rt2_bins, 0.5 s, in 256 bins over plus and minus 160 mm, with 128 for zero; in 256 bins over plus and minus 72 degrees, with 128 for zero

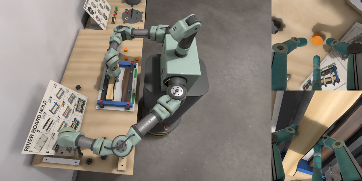R 429 -6 89, 3 0 -100, -100 0 -3, 30, tips 0 -49 146, -1 7 144, -10 8 141. L 581 458 63, 1 0 -100, 52 86 0, 47, tips 0 32 147, 27 -16 147, -27 -16 147. Base. Camera 228 521 1002, 4 -43 -90, -100 -7 -1

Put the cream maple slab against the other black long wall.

0 126 128 124 128 130 128 228 128 128 128 128 128 128 128 128 128 128 128 128 128 128 128 171 128 128 128 128 128 128 128 128 128 128 128 128
